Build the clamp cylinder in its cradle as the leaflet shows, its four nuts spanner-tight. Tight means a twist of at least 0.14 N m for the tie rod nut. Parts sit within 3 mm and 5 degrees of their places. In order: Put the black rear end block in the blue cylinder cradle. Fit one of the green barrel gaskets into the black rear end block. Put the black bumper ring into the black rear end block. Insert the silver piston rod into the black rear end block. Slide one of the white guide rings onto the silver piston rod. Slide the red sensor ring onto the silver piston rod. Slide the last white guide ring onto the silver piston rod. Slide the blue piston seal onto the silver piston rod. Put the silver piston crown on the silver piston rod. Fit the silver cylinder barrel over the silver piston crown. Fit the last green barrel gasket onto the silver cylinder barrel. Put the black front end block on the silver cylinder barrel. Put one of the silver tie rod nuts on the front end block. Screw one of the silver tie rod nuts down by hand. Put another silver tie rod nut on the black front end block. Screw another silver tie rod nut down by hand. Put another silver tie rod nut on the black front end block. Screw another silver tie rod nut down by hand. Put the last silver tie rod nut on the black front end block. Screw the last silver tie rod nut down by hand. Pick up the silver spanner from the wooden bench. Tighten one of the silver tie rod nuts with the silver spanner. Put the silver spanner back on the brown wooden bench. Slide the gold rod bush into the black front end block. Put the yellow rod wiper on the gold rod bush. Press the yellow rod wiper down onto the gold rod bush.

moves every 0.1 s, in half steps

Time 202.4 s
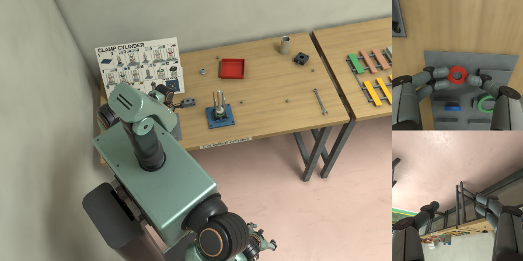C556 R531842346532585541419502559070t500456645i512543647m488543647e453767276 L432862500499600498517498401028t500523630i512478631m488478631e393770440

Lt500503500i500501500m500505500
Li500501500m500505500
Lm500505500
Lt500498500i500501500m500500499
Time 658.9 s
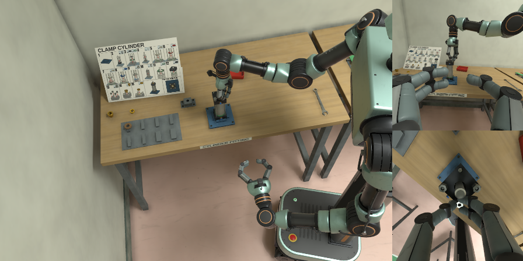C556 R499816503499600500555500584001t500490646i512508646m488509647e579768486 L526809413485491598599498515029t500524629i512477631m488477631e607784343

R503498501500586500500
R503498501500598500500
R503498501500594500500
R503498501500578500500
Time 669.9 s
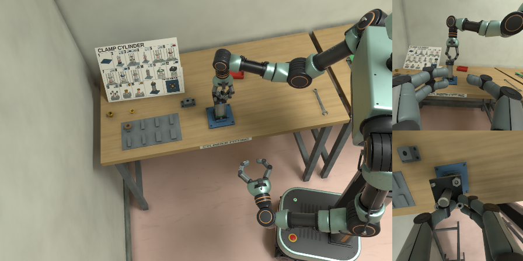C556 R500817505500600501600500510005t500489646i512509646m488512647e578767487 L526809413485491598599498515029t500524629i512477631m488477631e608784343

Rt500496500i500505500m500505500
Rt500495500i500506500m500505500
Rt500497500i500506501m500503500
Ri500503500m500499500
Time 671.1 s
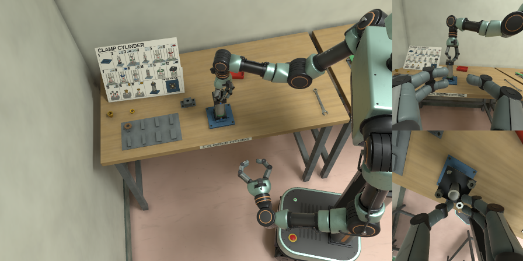C556 R499817504500600501575500566014t500484646i512515647m488515647e578767486 L526809413485491598599498515029t500524629i512477631m488477631e607784343

R504498499498420501500
R504498499500450500500
R504498499500474500500
hold
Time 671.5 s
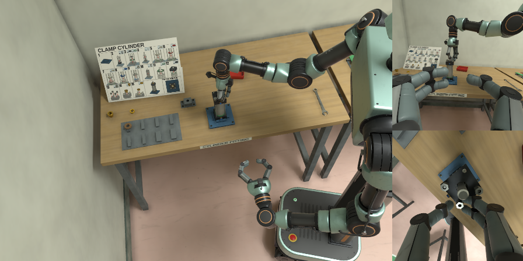C556 R499817503499600500541500591014t500484646i512515647m488515647e578767486 L526809413485491598599498515029t500524629i512477631m488477631e607784343

hold
Rt500505500i500496500m500496500
Rt500506500i500495500m500495500
Rt500506500i500495500m500495500
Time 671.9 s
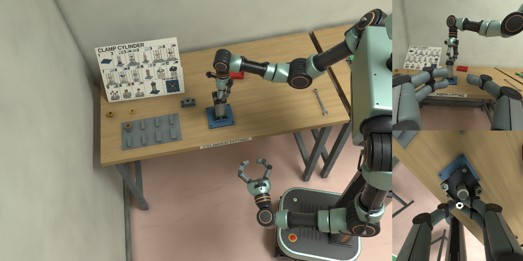C556 R499817503499600500541500591007t500488646i512512647m488512647e578767487 L526809413485491598599498515029t500524629i512477631m488477631e607784343

Rt500506500i500494500m500494500
R502498499500502500500t500501500i500494500m500499500
R502498499500516500500i500494499m500500499
R503498501500534500500t500505498i500498499m500496498
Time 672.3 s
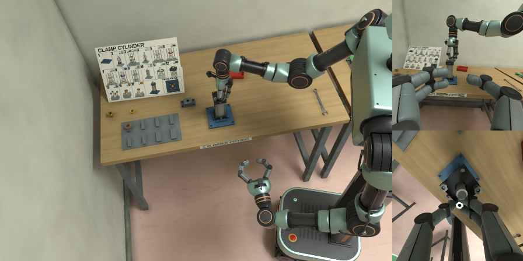C556 R499817503500600500548500588005t500489647i512508648m488512647e578767487 L526809413485491598599498515029t500524629i512477631m488477631e607784343

R503498501501564502500t500509496i500497497m500493497
R503498501500590500500i500497498m500492498
R503498503500604500500i500496498
R503498503500600500500m500494498
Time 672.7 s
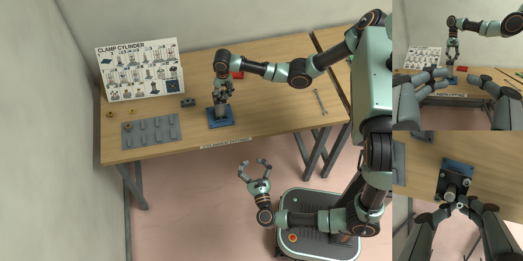C556 R499817504499600500587500549002t500490646i512509647m488510647e578767487 L526809413485491598599498515029t500524629i512477631m488477631e608784343

R503498501500578500500t500509496i500495498
R503498501500552500500t500507497i500496498m500495498
R503498501500526500500t500502499i500499499m500498499
Rt500499500i500501500m500501500
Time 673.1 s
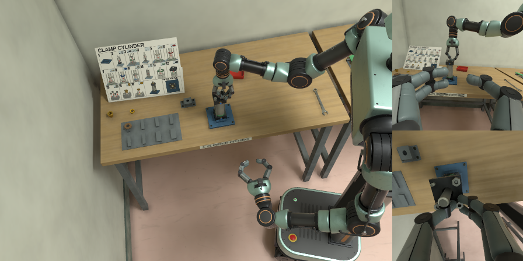C556 R500817505500600500600500510003t500490646i512509646m488510647e578767487 L526809413485491598599498515029t500524629i512477631m488477631e608784343

Rt500498500i500503500m500502500
Rt500497500i500504500m500503500
Rt500496500i500505500m500505500
Rt500495500i500506501m500505500
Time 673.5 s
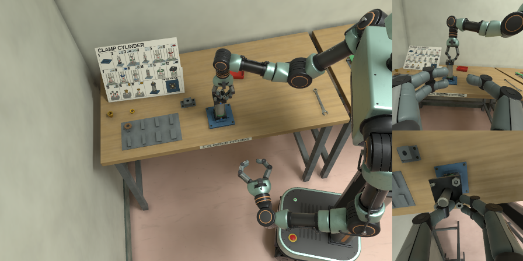C556 R500817505500600500600500510011t500486646i512513646m488514647e578767487 L526809413485491598599498515029t500524629i512477631m488477631e608784343

Rt500497499i500504500m500503499
Ri500502500m500501499
Rm500499500
R502498499500498500500
R502498499500486500500
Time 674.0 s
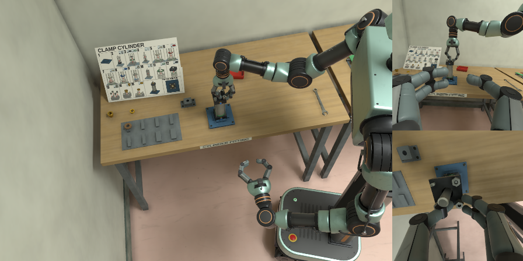C556 R500817505500600500599500510015t500484645i512515646m488515646e578767487 L526809413485491598599498515029t500524629i512477631m488477631e607784343

R504498499500466500500
R503498497500436500500
R503498497500410500500
R504498499501398502500
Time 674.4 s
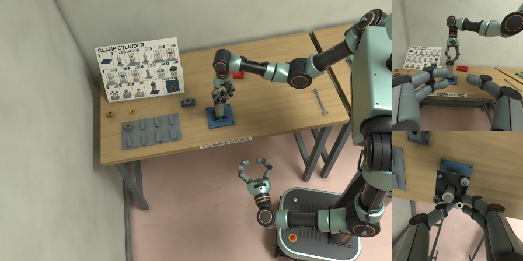C556 R500817504500600500590500543015t500484645i512515646m488515647e578767487 L526809413485491598599498515029t500524629i512477631m488477631e607784343

R504498499501400502500
R504498499500422500500
R503498497500446500500
R504498499500474500500
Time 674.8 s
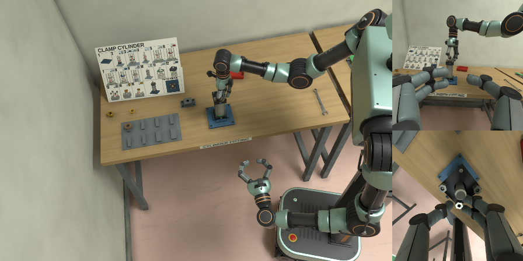C556 R499817503499600500545500590015t500484645i512515646m488515647e579768486 L526809413485491598599498515029t500524629i512477631m488477631e607784343

hold
hold
R502498499t500503500i500496500m500495500
Rt500504500i500495500
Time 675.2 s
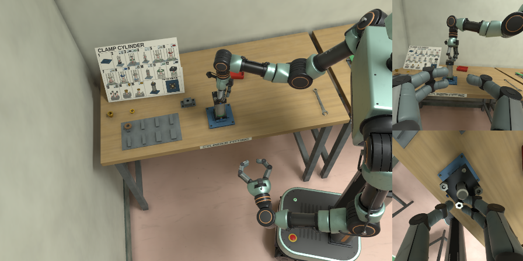C556 R500817503499600500541500591015t500484645i512515646m488515647e579768486 L526809413485491598599498515029t500524629i512477631m488477631e607784343

Rt500504500m500494500
Rt500504500i500495500m500494500
Rt500504500i500495500m500499499
Rt500499500i500495500m500500499
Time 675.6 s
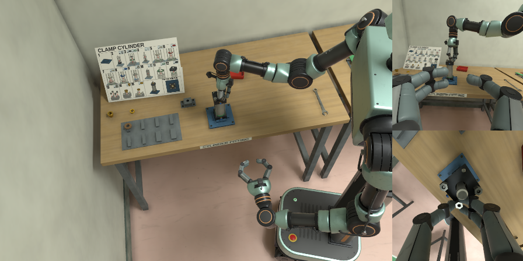C556 R500817503499600500541500591005t500488646i512510647m488510647e579768486 L526809413485491598599498515029t500524629i512477631m488477631e607784343

R502498499500502500500t500499500i500494500
R502498499500516500500t500503499i500498499m500495499
R502498499500534500500t500507497i500496497m500492498
R502498499500564500500t500505499i500498498m500494499
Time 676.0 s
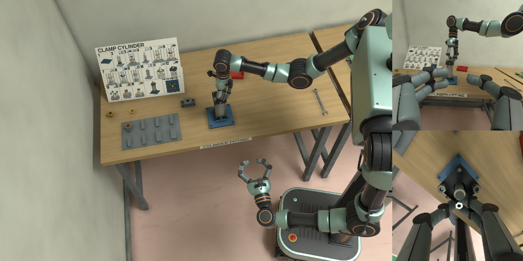C556 R500817503499600500556500583003t500489645i512508647m488509647e579767486 L526809413485491598599498515029t500524629i512477631m488477631e607784343

R503498501500590500500t500505498i500497498
R503498501500604500500t500505498i500496498m500494498
R503498501500600500500t500506497
R503498501500578500500t500507497i500495498m500493497
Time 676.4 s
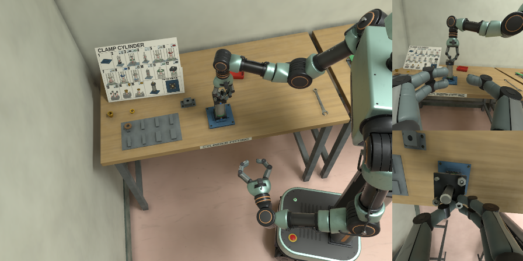C556 R500817505500600500597500526003t500489645i512508646m488509647e578767487 L526809413485491598599498515029t500524629i512477631m488477631e608784343

R503498501500552500500t500506498i500496499m500495498
R503498501501524502500t500502499i500499499m500498499
R502498499501508502500t500499500i500501500m500501500
Rt500498500i500503500m500502500
